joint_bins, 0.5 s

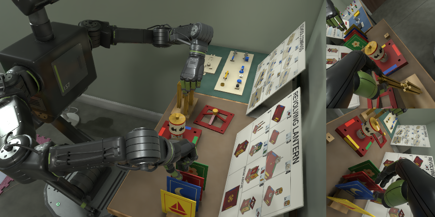R joints 92 41 -73 61 112 -78 -76, 615 -235 951, 31 0 -95, 0 100 0, 14, tips 14 32 124, 23 62 125, 6 61 125, -10 40 66, -21 39 59. L joints 76 37 -53 83 102 -90 -45, 508 142 923, 0 0 -100, 0 100 0, 4, tips 16 -32 124, 16 -57 125, 7 -45 63, -10 -42 56, -22 -41 51. Torso joints 294. Base. Camera 747 -643 1540, -30 70 -65, 92 38 -2

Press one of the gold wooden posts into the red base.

128 128 128 128 128 128 128 38 128 128 128 128 128 128 128 128 128 128 128 128 128 128 128 135 126 130 125 130 122 131 0 128 128 128 128 128 128 128 128 128 128 128 128 128 128 128 128 128 128 128
